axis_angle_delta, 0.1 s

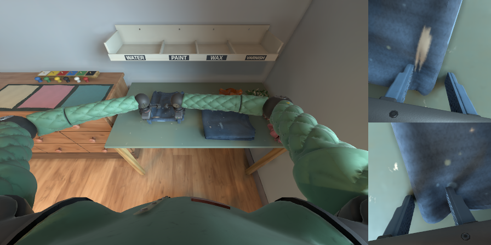R 716 38 777, 14 0 -99, 99 0 14, 50. L 710 250 778, 14 -1 -99, -99 0 -14, 50. Base. Head 0 52. Camera 138 3 1481, 61 0 -79, 0 -100 0

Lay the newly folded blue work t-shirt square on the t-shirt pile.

right position: 0.2 0.0 -0.1; rotation: 0.99 0.11 0.00 0.4; gripper: 4.4
left position: 0.2 0.0 -0.2; rotation: -0.12 0.99 0.00 0.6; gripper: 4.4
base: 0.0 0.0 0.0
